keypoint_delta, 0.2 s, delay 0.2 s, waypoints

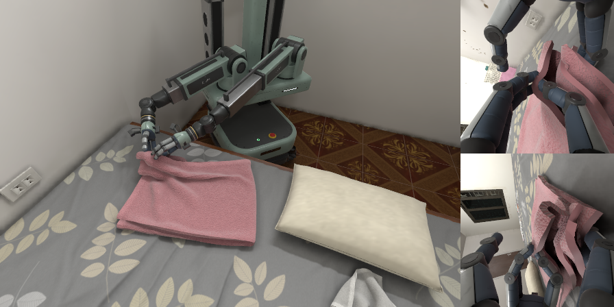R -318 677 626, 17 31 -94, -6 95 30, 112, tips 0 -65 146, 12 64 147, -12 64 147. L -285 672 624, -81 21 -55, -4 92 40, 0, tips 0 5 144, 12 -4 147, -12 -6 147. Camera 775, 1 73 69, 100 -1 0

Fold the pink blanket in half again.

R499503501500507503501493499t500504500i500497500m500498500 L504496516502516505500516504t500475483i500524486m500523487
